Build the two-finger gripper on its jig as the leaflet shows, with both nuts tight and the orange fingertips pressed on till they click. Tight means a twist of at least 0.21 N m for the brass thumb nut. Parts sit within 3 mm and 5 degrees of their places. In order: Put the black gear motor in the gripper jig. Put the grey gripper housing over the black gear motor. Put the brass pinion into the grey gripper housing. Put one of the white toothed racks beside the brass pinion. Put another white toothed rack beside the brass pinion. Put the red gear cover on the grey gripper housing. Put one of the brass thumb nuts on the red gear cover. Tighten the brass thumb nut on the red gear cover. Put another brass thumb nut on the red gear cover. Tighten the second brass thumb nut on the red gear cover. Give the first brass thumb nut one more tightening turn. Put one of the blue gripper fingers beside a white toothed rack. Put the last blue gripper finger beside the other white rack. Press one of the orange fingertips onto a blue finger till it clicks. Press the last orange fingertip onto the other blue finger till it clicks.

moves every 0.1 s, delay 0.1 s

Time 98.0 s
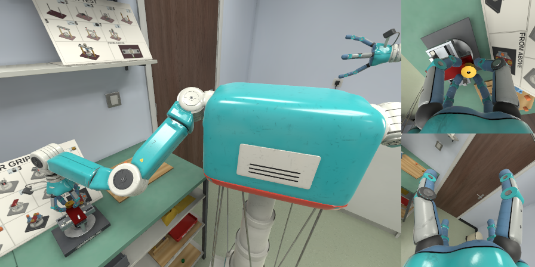C526 R642510447421514559561508579126t500427623i572500623m500572623r428500623e698568389 L376635375500600501400500502035t500524623i524500623m500476623r477500623e446592358

L500499500500445500500e500501500
L500499500500444500500e500499499
L500499500500445500500e500501501
L500499500500444500500e500500500
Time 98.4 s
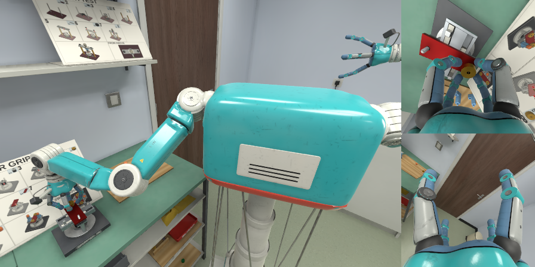C526 R642510447421514559561508579126t500427623i572500623m500572623r428500623e698568389 L376635375500600501432500427035t500524623i524500623m500476623r477500623e446592359

L500499500500444499500e500499499
L500498499500445500500e500500500
L500499500500445500500e500501501
L500499500500445500500e500499499
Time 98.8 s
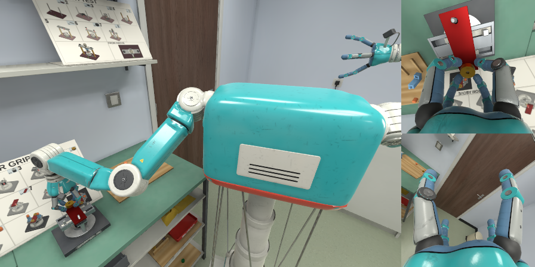C526 R642510447421514559561508579126t500427623i572500623m500572623r428500623e698568389 L376635375500600501509501400035t500524623i524500623m500476623r477500623e446592359

L500499500500444500500
L500499500500448500500
L500500500500468500500
L500499500500489500500
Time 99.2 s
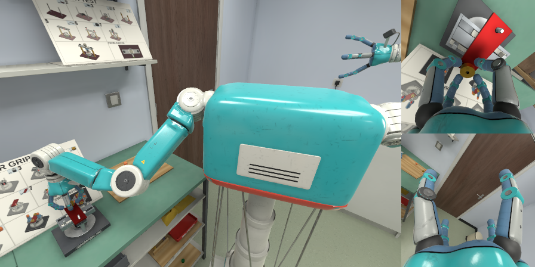C526 R642510447421515559561508579126t500427623i572500623m500572623r428500623e698568389 L376635375499600501571501429035t500524623i524500623m500476623r477500623e446594361

hold
hold
Lt500496500i497500501m500505500r504500500
Lt500495500i496500501r505500500
Lt500495500i495500500m500506500r505500500
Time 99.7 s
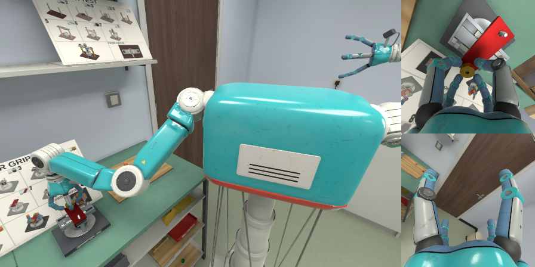C526 R642510447421514559561508579126t500427623i572500623m500572623r428500623e698568389 L376635375499600501572501431031t500522623i523500623m500478623r478500623e446594361

L500499500500505500500t500495500i494500500m500506500r505500500
L500499500500524500500t500495500i494500499m500501499r503500500
L500499500500544500500t500499499i498500499m500504498r502500499
L500499499500553500500t500492496i488500494m500515493r513500494
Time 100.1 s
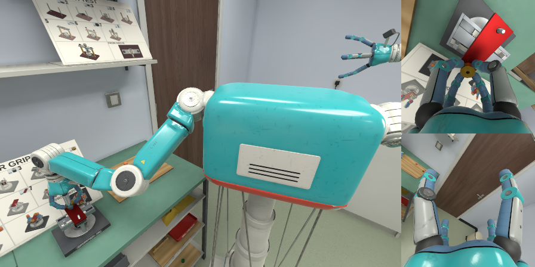C526 R642510447421514559561508579126t500427623i572500623m500572623r428500623e698568389 L376635375499600501552501415025t500518624i519500624m500480624r481500624e446591358

L500499499500555500500t500485491i478500487m500525486r524500486e499487489
L500499499500554500500t500481488i472500482m500530481r529500481
L500499500500554500500t500482489i473500483m500529482r528500482
L500498500500555500500e498487491
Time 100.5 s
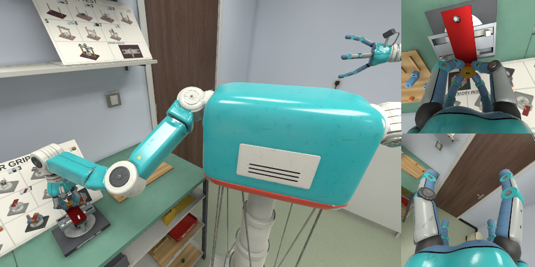C526 R642510447421515559561508579126t500427623i572500623m500572623r428500623e698568389 L376635375500600501473501404021t500516622i517500622m500482623r483500623e445585353

L500498499500555500500i474500484
L501498499500555500500
L501498499500555500500e499491494
L501498499500555500500e500499499
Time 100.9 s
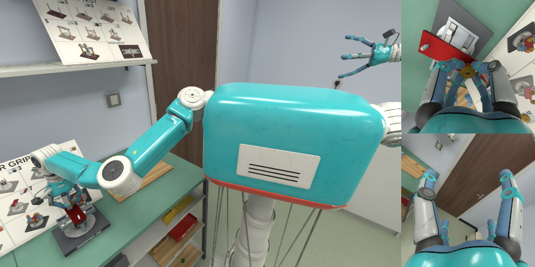C526 R642510447421515559561508579126t500427623i572500623m500572623r428500623e698568389 L376635375500600501411500455021t500516622i517500622m500482623r482500623e444580350

L501498499500555500500e501500500
L501498499500555501500e501501500
L501498499500555501500e501500499
L501498499499554500500e501501500
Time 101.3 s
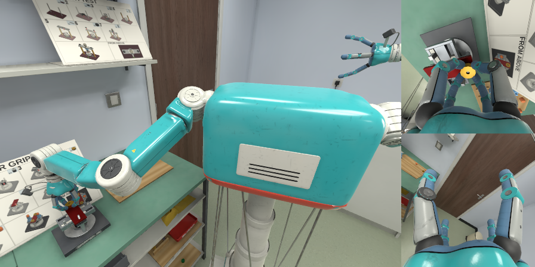C526 R642510447421515559561508579126t500427623i572500623m500572623r428500623e698568389 L376635375500600501407499537021t500517622i517500622m500482623r483500623e444580350

L501498499499555500500e501503501
L501498498500555500500e501502500
L501498498500555500500e501501500
L501498498500554500500e501499499
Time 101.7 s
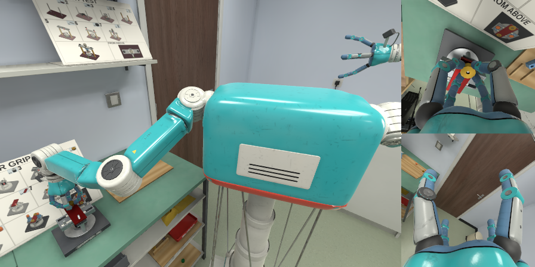C526 R642510447421515559561508579126t500427623i572500623m500572623r428500623e698568389 L376635375500600501465499594021t500517622i517500622m500482623r483500623e444581350

L501498498500554500500e501500499
L501498498500555500500e501500499
L500498498500555500500e501501500
L500498498500554500500e500498499
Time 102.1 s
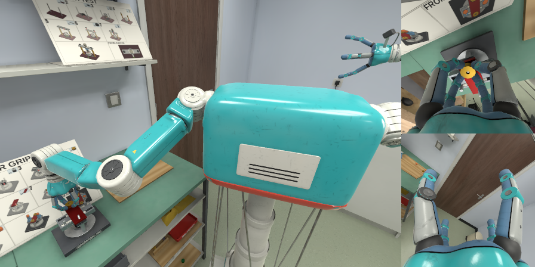C526 R642510447421515559561508579126t500427623i572500623m500572623r428500623e698568389 L376635375500600501545499589021t500517622i517500622m500482623r483500622e444581350

L500498498500555501500e501501500
L500498498500555501500e501500499
L500498498499551500500
L500498498499533500500e498494497
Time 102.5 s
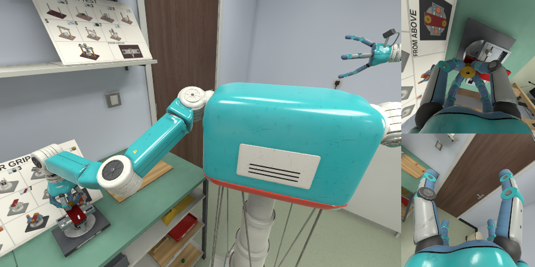C526 R642510447421515559561508579126t500427623i572500623m500572623r428500623e698568389 L376635375499600502596500527021t500517622i517500623m500482623r483500622e444579349

L500498498500514500500
L500497498500504500500
hold
hold
